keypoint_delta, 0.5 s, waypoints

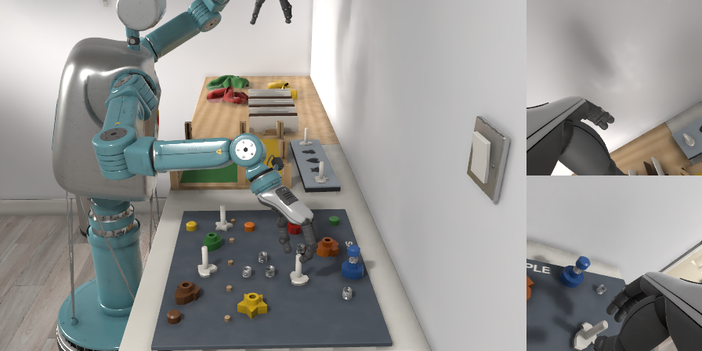R 67 571 907, 6 100 -6, 72 -8 -69, 33, tips 15 23 124, 21 70 125, 4 70 125. L 24 238 1756, 0 100 0, -97 0 -25, 96, tips 15 12 123, 21 -106 124, 4 -106 125. Base. Camera 652, 0 41 91, 100 0 0

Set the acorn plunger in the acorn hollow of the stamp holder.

R505527502502499499502499499t500500500i500500500m500500500 L500500500 B500500500
